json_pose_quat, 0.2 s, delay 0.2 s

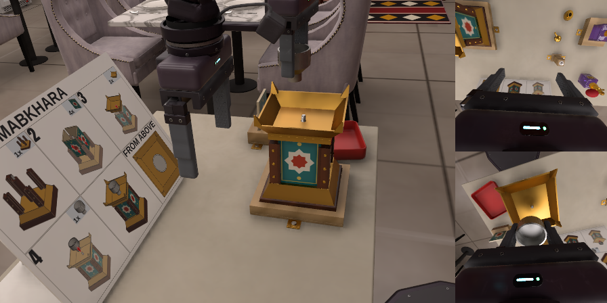R 438 68 1026, 0 0 -100, 13 99 0, 54. L 494 332 1021, 0 0 -100, 0 100 0, 110. Camera 297 763 1296, 31 -79 -53, -94 -32 -8
{"right": {"position": [0.438, 0.068, 1.026], "rotation": [0.002, -0.066, -0.998, -0.002], "gripper": 0.054}, "left": {"position": [0.494, 0.332, 1.021], "rotation": [0.001, 0.000, -1.000, 0.001], "gripper": 0.110}}

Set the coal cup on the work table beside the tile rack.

{"right": {"position": [0.465, 0.054, 1.029], "rotation": [-0.001, -0.176, -0.984, -0.002], "gripper": 0.047}, "left": {"position": [0.495, 0.332, 1.021], "rotation": [0.001, 0.000, -1.000, 0.000]}}
